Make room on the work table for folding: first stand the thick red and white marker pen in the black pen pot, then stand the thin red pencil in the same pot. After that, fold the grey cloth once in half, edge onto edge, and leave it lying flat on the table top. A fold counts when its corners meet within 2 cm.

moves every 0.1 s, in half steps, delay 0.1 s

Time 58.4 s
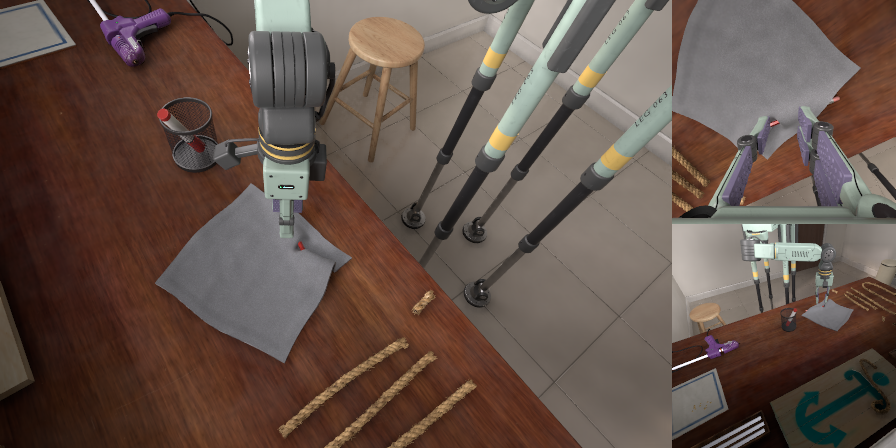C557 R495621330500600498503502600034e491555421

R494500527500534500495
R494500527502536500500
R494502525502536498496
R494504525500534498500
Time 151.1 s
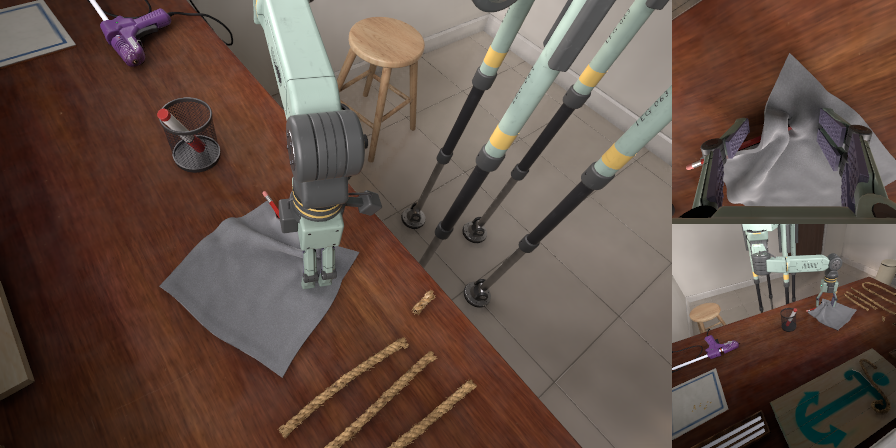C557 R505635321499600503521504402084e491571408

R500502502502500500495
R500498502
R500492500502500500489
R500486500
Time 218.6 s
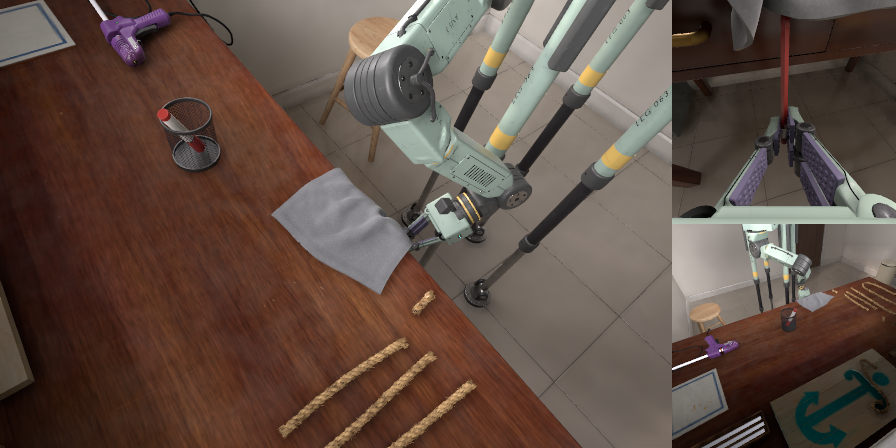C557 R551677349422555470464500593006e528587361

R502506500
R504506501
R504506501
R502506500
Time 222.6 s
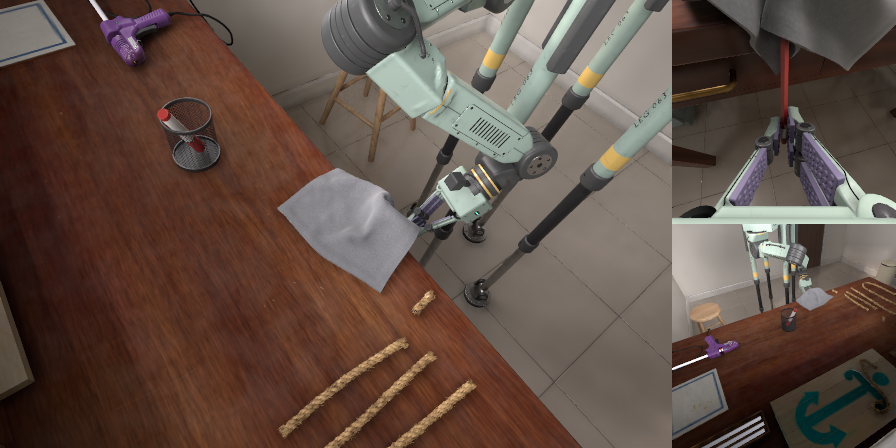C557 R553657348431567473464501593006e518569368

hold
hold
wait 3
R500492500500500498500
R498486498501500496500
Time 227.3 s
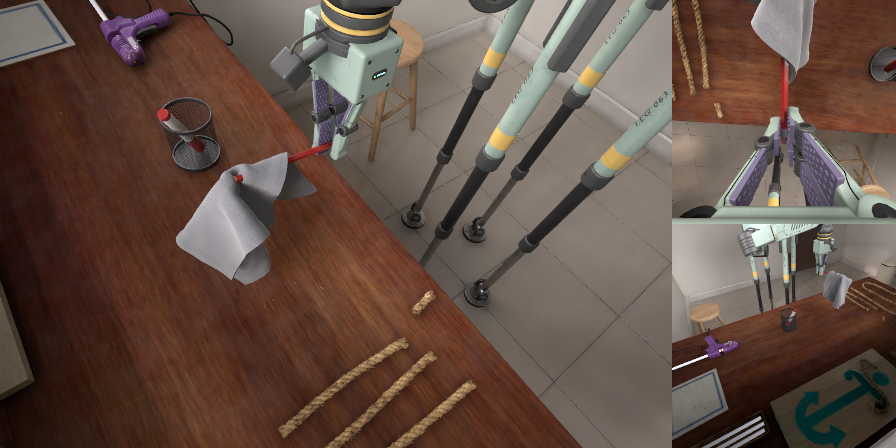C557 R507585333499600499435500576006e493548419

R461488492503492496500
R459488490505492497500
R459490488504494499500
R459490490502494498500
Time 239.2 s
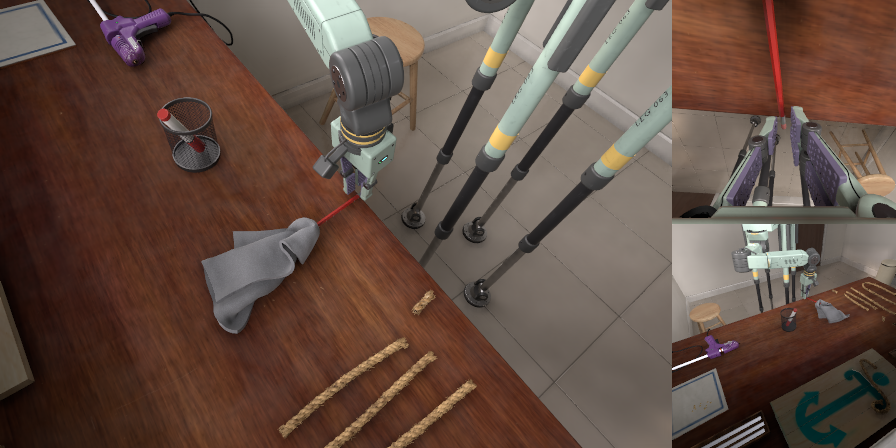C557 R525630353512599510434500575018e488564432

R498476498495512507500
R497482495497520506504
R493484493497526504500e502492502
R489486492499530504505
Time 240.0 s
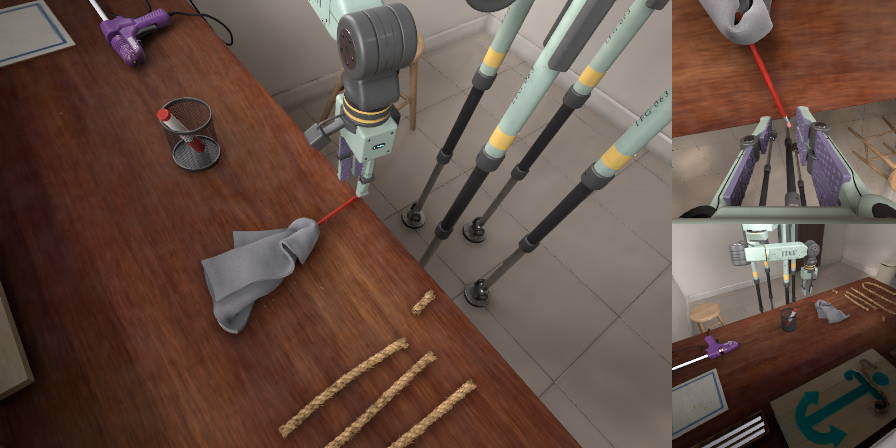C557 R521623350506600503463499593033e489558433

R478492482499530504500
R478496482499528504504
R477496480497530504500
R479496480497530506505
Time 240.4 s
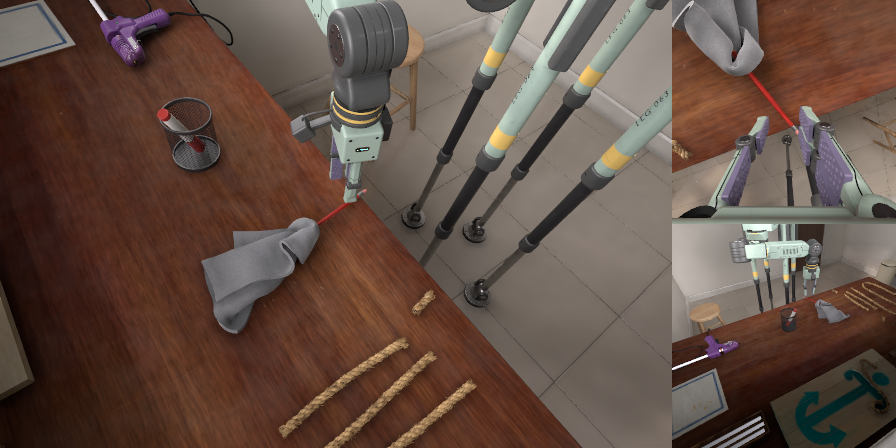C557 R516621346503600501485499599040e489556432

R480498483499528506500
R482498485499528504505
R482500485500530502500
R484500485500530500505
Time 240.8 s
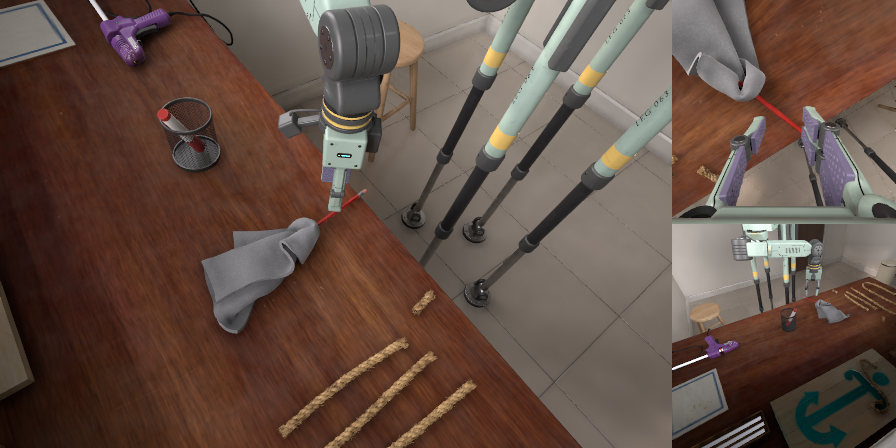C557 R512621342500600500507500600048e490553429

R484500485500530500500
R482500487500530500505
R482500485500530502500
R484502485500530502505
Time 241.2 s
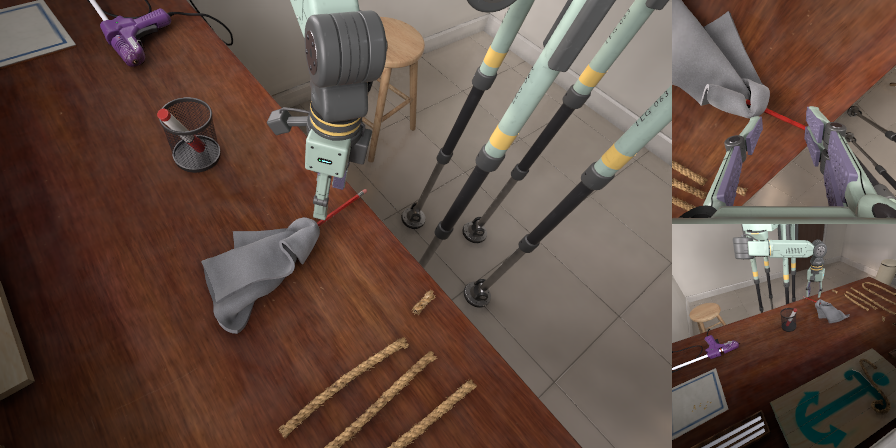C557 R508621339500600500530500595056e491552427

R484502485498528500500
R484502487498528500506
R482502487500530500500e502506490
R484504485500530500506
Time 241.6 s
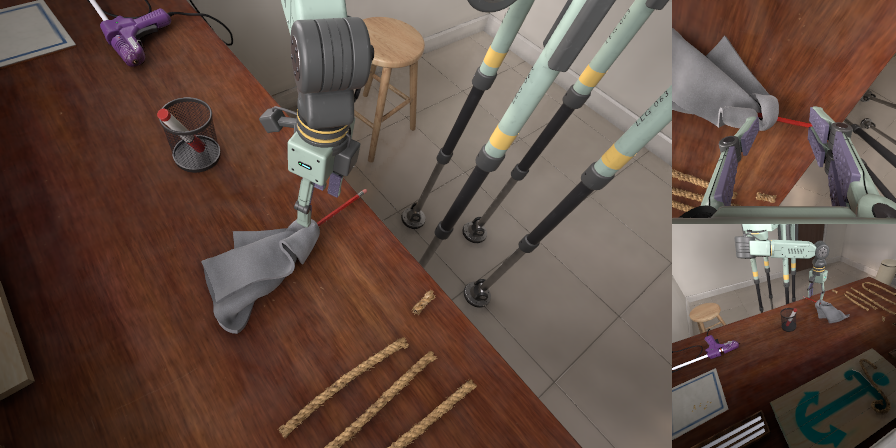C557 R505621336500600499550500586065e491552425

R484504483500530500500
R484504485500528500504
R486504488500526500500
R487506490500522500500
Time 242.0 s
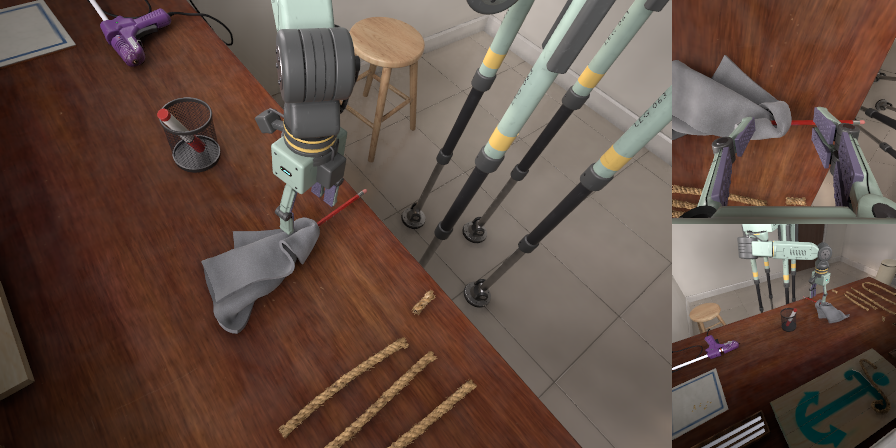C557 R501622333500600500568500573073e491553422

R491504491500516502500
R495502493500510502500
hold
R500500500500500500504
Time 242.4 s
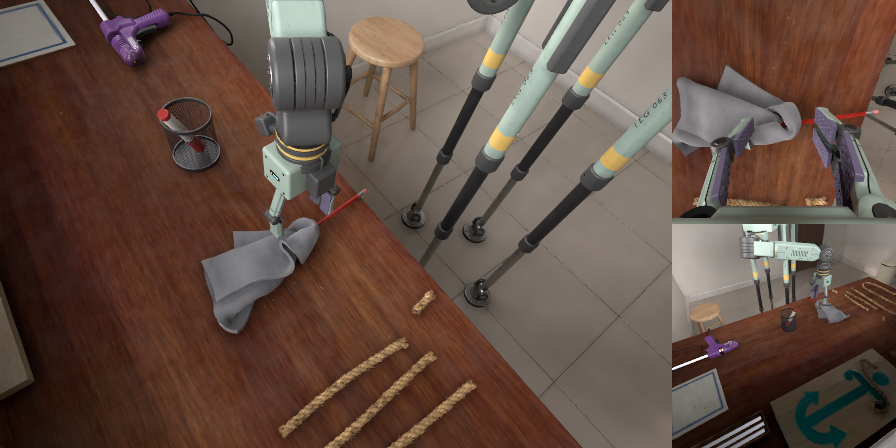C557 R499623331500600500576500565073e492553421

hold
hold
R500500502500500500497
hold
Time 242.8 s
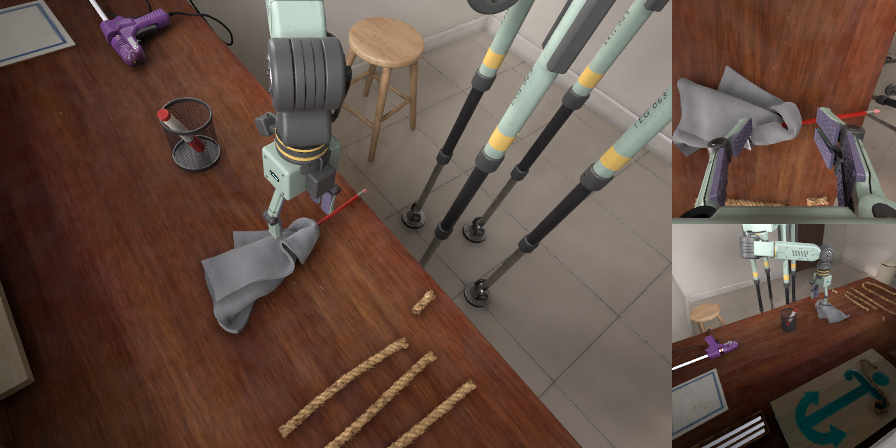C557 R500623331500600500575500566077e492553421

R500500500
hold
hold
R500502498500498500500
R503504494500496500497
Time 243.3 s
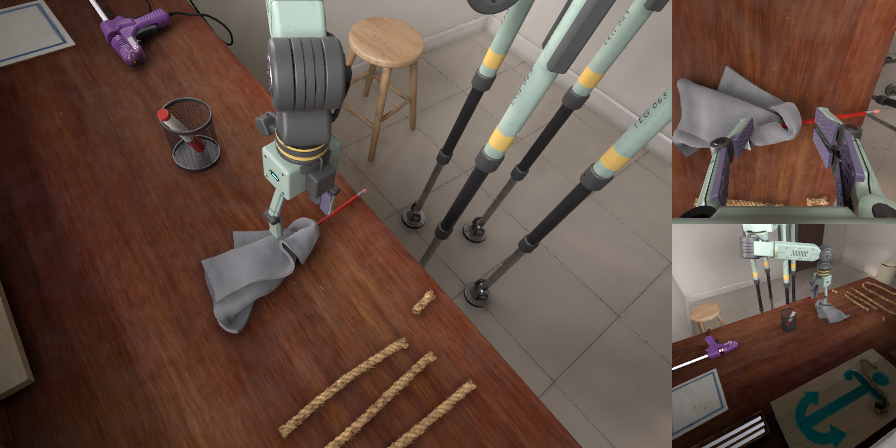C557 R500623331500600500575500566074e492553421

R507506491500494500507
R510506487500492500505
R510510487500488500500
R508512487500488500505
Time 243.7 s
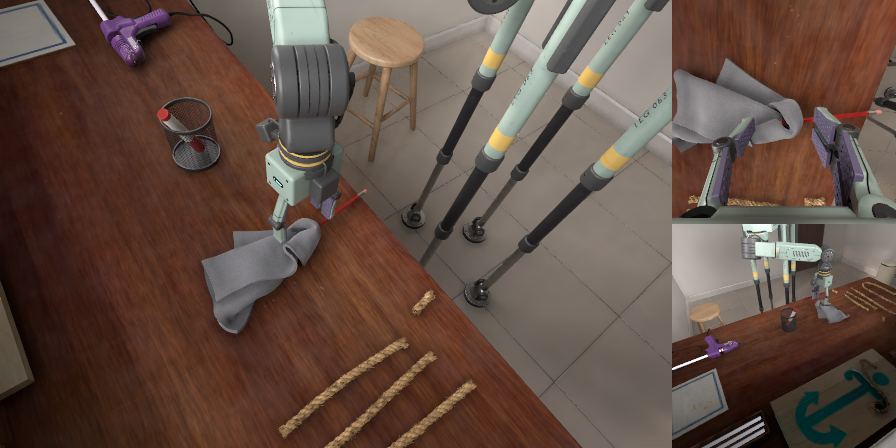C557 R501624329500600500572500570068e492554418

R505514491498488500500
R505514493498488500500
R503514496500490500500
R502516498500496500497
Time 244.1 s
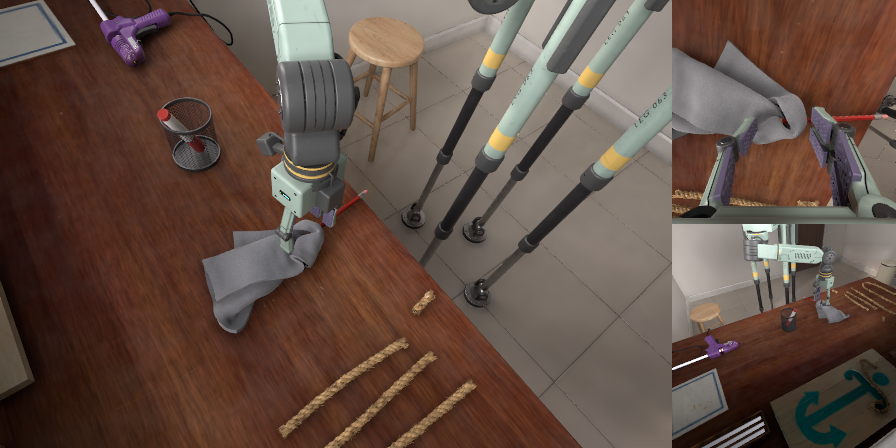C557 R502627327500600499565501576065e492556416

R500516500500498500507
R500514500
R500510500
R500508500
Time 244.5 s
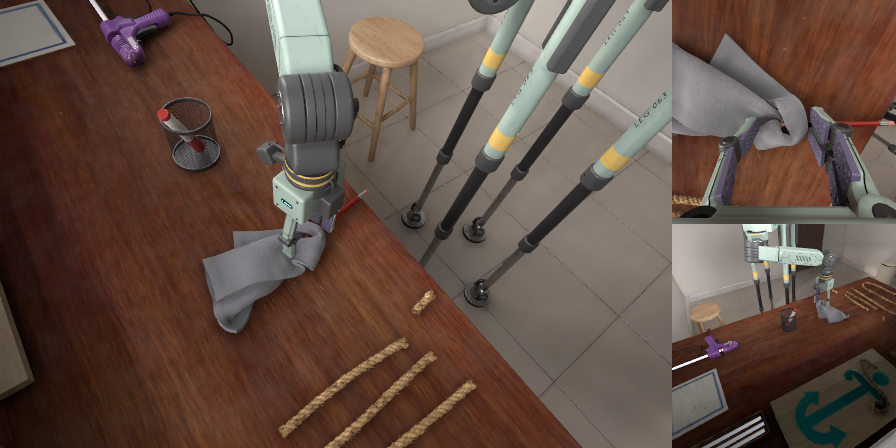C557 R503630327500600500564500577062e491557416

hold
hold
hold
hold
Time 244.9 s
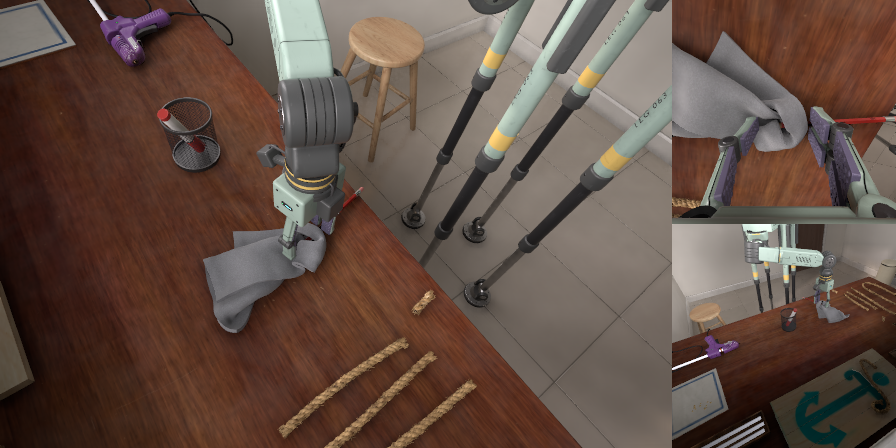C557 R502631327500600499564500577062e491558416

hold
hold
R500502500
R502506498
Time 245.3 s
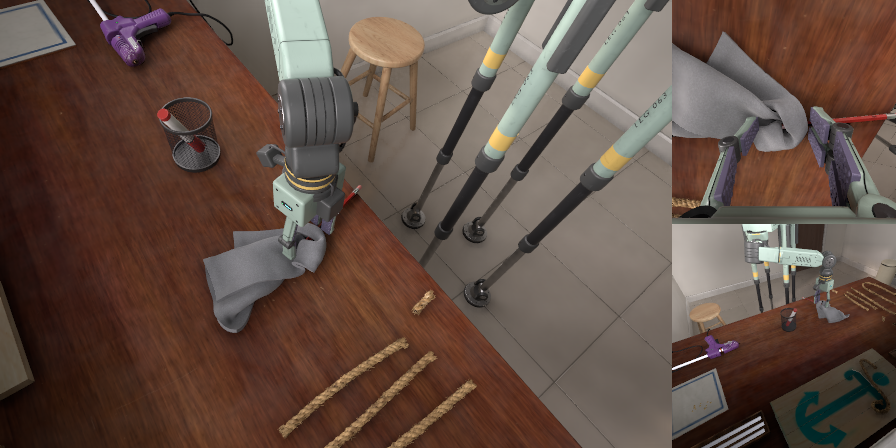C557 R502631327500600499564501577062e491558416

R502508498
R502508498
R502506498
hold
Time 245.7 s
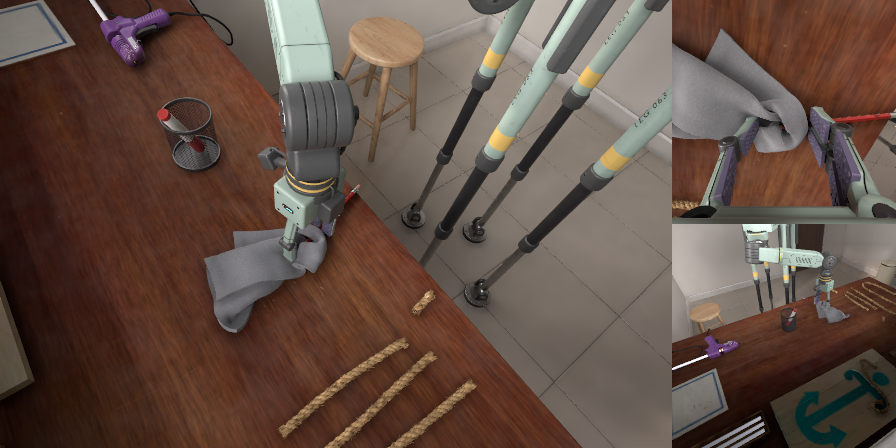C557 R503632327500600499564501577062e491558415

hold
R500504500
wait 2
R500504500
hold
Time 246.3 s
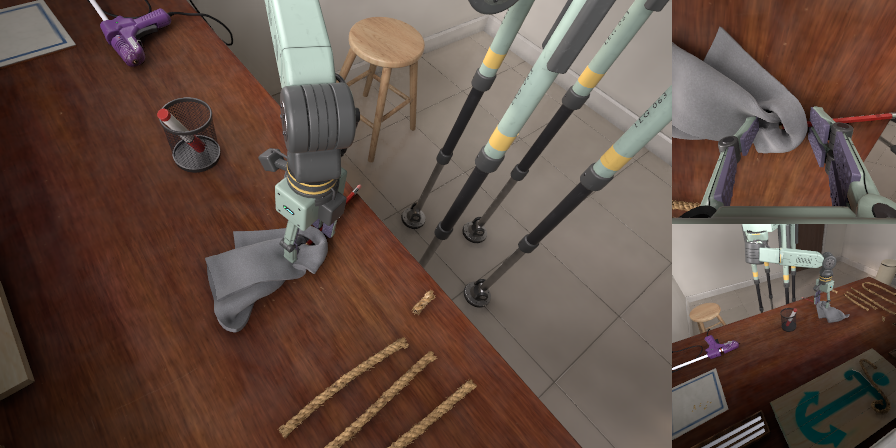C557 R503632326500600499564501577062e491558415

R500504500500500498500
hold
R500504500
hold
hold
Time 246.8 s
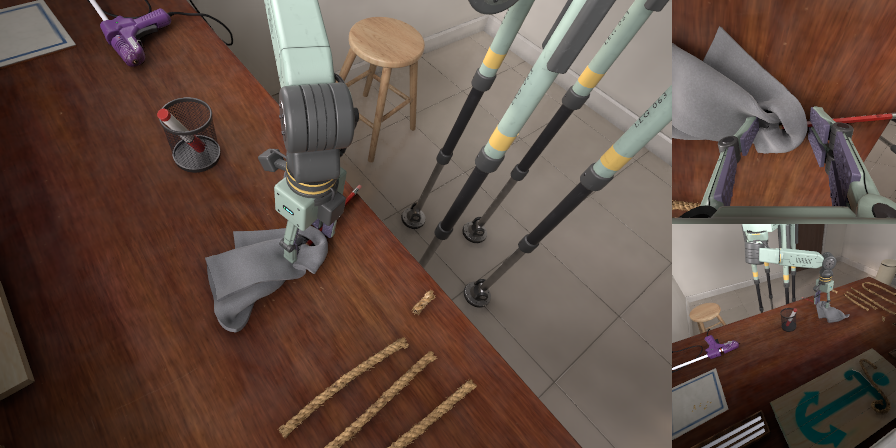C557 R503633326500600499564501577062e491559416

hold
R502506500
R500506500500498500500
R500506502500494500500
R500506502500494500500
R500506502498494502500
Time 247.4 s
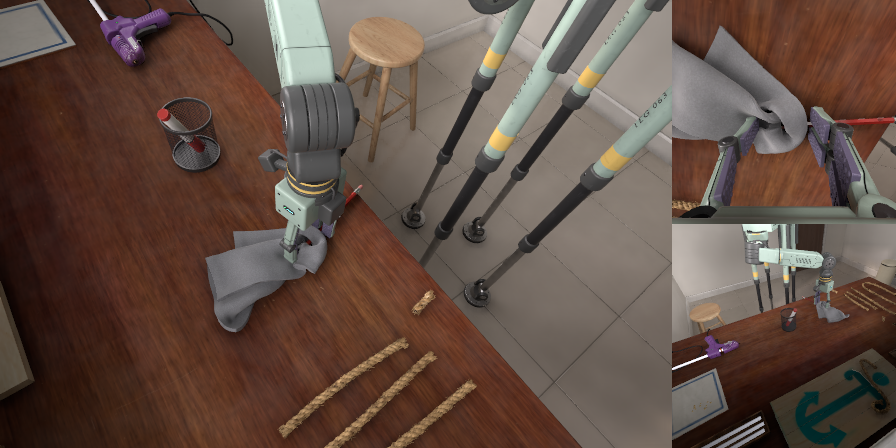C557 R503633327499600499562501578063e491559416

hold
R500506500498498500500
R500506500500500500500
R502504500
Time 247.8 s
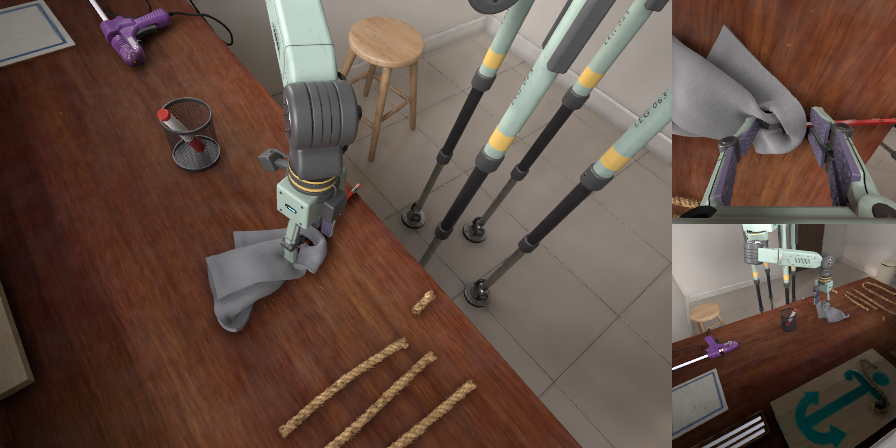C557 R503633327498600496560504580062e491558417

hold
R500506500
hold
hold
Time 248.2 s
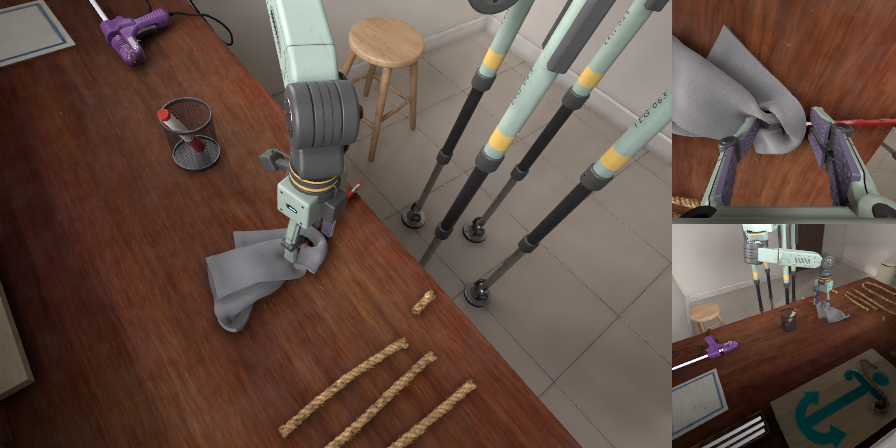C557 R503633327498600497561504579062e491558417

hold
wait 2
R502506500
R502506502500500500500
R502508502498500502500
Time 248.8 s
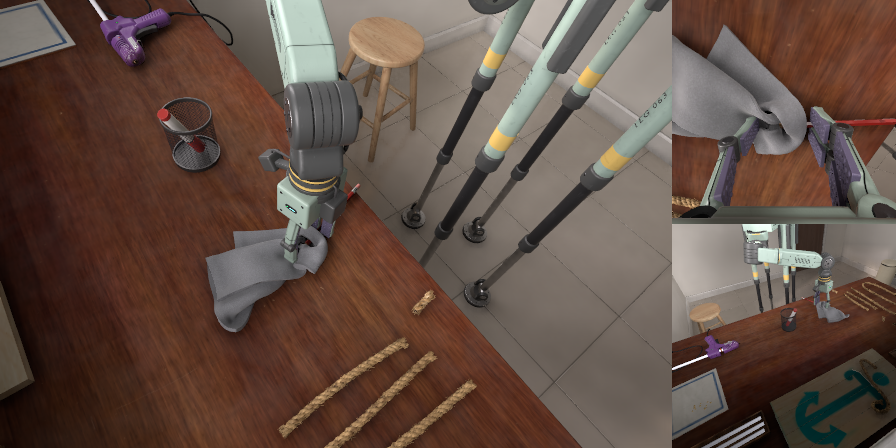C557 R503633327498600496561504579062e491558417

hold
R500506500498500500500
hold
hold
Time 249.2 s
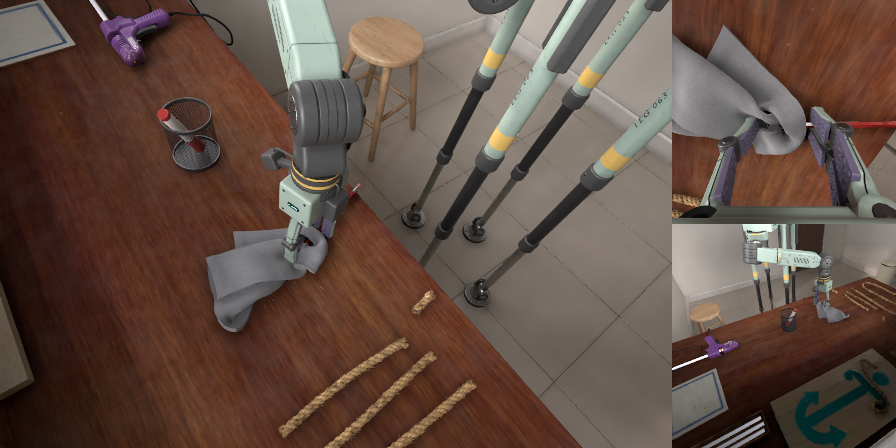C557 R503633327496600494561507579062e491558419

hold
hold
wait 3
R500498500
R500492500502498498500
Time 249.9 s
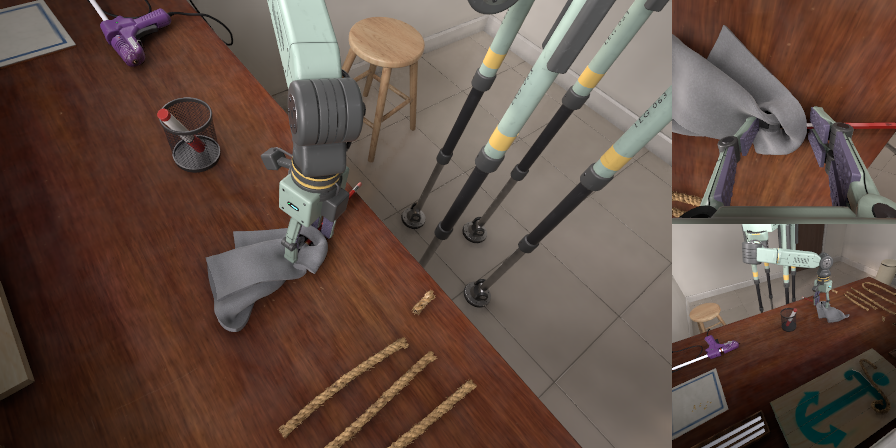C557 R503633327496600494561507579062e491558419

R500484500502496500500
R500476500502494500500
R500472500500494500500
R500476500500492500503
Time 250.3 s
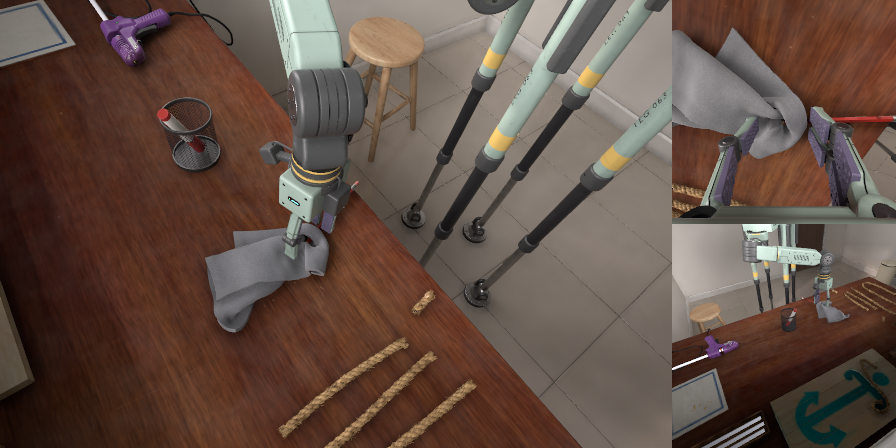C557 R503628327497600494558506582062e491556419

R500482500500482500503
R500490500502470500495
R500492500502466500500
R502492500502466500491
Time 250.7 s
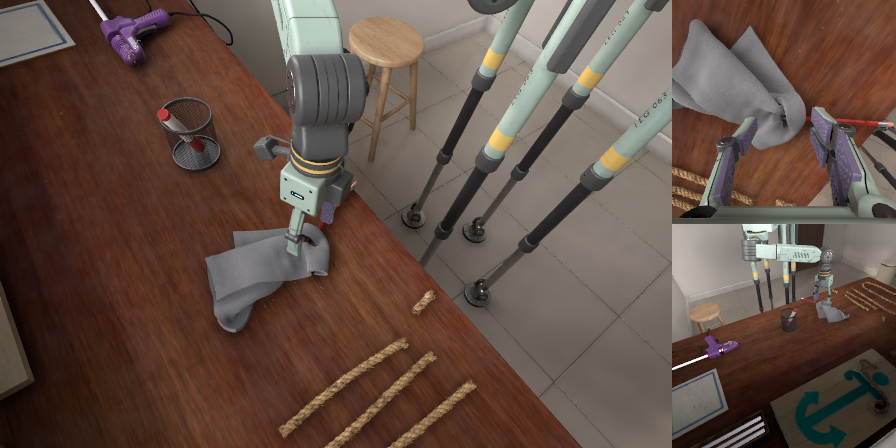C557 R503625327497600495541506591062e491555419

R502494502502466500500
R501496504502466500500
R501496504502466500500
R504494503502466500497
